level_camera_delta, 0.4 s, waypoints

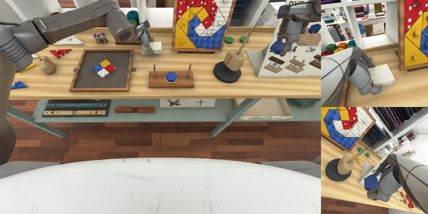R 390 307 387, 24 97 -7, 26 0 96, 28, tips 13 19 134, 16 78 136, 7 48 68, -11 47 60. L -45 477 596, 47 88 6, 11 1 -99, 35, tips 13 -15 134, 16 -84 135, 7 -48 68, -11 -45 61. Base. Head 0 62. Camera 1389, 0 88 47, 100 0 0

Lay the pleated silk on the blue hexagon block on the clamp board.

R500500500500500500485t503510499i500490498m500500500r500499500 L520440430500499500485t501487499i501511499m500500500r500499500 B500500500 E500499
